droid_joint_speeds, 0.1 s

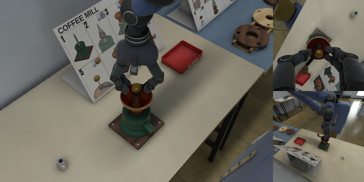R joints 133 21 -100 128 -68 35 164, 502 30 213, 0 0 -100, 81 58 0, 40, tips 0 -32 177, 15 30 178, -15 31 178. Torso joints 494. Camera 103 434 873, 45 -45 -77, -71 -70 0

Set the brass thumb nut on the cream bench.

[0.00, 0.00, 0.00, 0.00, 0.00, 0.00, 0.00, 0.80, 0.000, 0.000, 0.000, 0.000, -0.010, 0.000, 0.000, -0.010, 0.000, 0.000]
